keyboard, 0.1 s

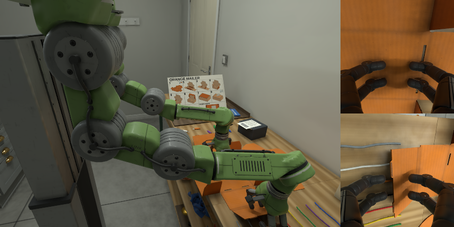R 293 577 429, -5 98 20, -22 -21 95, 39, tips 19 -28 130, 18 28 131, -18 28 130, -18 -27 131. L 227 605 729, 1 100 0, -22 0 98, 39, tips 18 28 129, 18 -28 129, -18 -27 129, -18 27 129. Base. Camera 1464, -1 42 91, 100 2 0

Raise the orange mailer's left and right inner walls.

R> x1 L> index 0 0 2
